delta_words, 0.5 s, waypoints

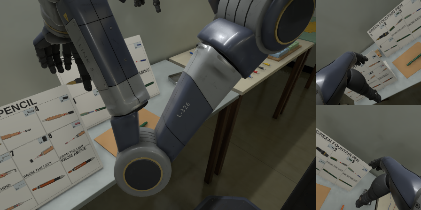R -38 176 826, 1 100 0, -66 0 75, 96, tips 15 -12 123, 21 106 124, 4 106 125, -13 107 122, -28 104 102. L -183 235 424, 1 100 0, 66 0 -75, 96, tips 15 12 123, 21 -106 124, 4 -106 125, -13 -107 122, -28 -104 102. Base. Camera 611, 0 60 80, 100 0 0

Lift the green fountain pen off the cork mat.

R right 2 up 1 tipaway 0 L right 2 up 1 tipaway 0 B539533500
